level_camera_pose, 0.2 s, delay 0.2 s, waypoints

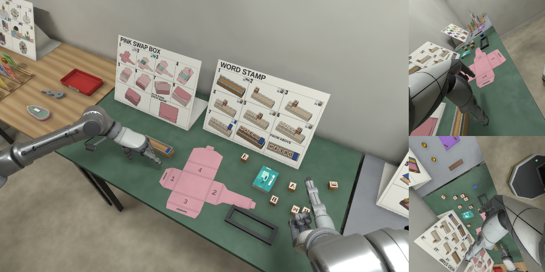R 192 572 246, 5 27 96, -3 96 -27, 74, tips 9 -10 133, 17 112 134, 6 47 80, -11 44 71. L -270 841 542, 12 99 -2, -97 12 22, 73, tips 9 10 133, 16 -112 134, 6 -47 80, -10 -43 72. Base. Camera 918, -4 79 61, 100 6 0
R548643312505527596497596473074t500500500i500500500m500500500r500500500 L433710386512599498403512522073t500500500i500500500m500500500r500500500 B500500500

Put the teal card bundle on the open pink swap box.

R547646331512497599425565512073 L432710386511599497403511522074i500500501r500501501
